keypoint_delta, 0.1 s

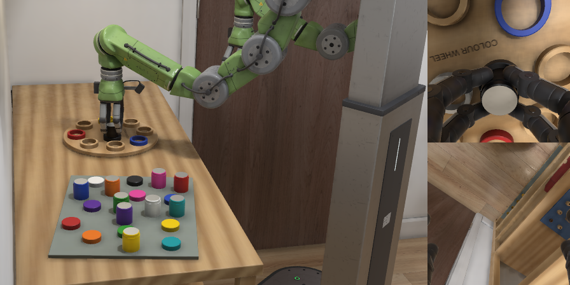R 118 662 2167, 0 100 0, -60 0 -80, 126, tips 18 -74 147, 18 74 147, -18 74 147, -18 -74 147. L -250 757 1877, 1 100 0, -2 0 -100, 8, tips 21 11 144, 18 -13 145, -18 -13 145, -18 14 145. Base. Camera 802, 2 39 92, 100 -5 0

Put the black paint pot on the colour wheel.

R500500500500500500500500500 L500502499500500483500500519t498515503i500487502m500487502r500512502 B500500500
